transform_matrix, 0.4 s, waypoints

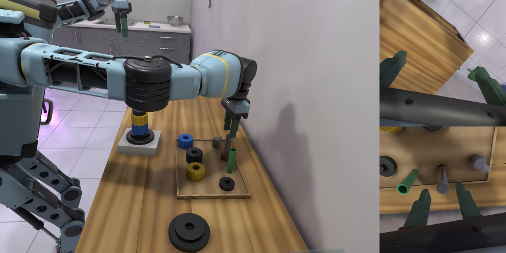R 615 -379 129, 1 1 -100, 24 97 1, 40. L 396 172 357, 0 0 -100, 0 100 0, 110. Base. Camera 174 -893 518, 42 76 -50, 89 -45 7
right matrix: -0.972 0.237 0.005 0.615 0.237 0.972 0.006 -0.379 -0.004 0.007 -1.000 0.129; gripper: 0.040
left matrix: -1.000 0.000 0.003 0.396 0.000 1.000 -0.002 0.172 -0.003 -0.002 -1.000 0.357; gripper: 0.110
base: 0.000 0.000 0.000

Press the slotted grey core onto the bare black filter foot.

right matrix: -0.972 0.237 0.003 0.616 0.237 0.972 0.005 -0.377 -0.002 0.006 -1.000 0.086
left matrix: -1.000 0.000 0.000 0.397 0.000 1.000 0.000 0.172 0.000 0.000 -1.000 0.356
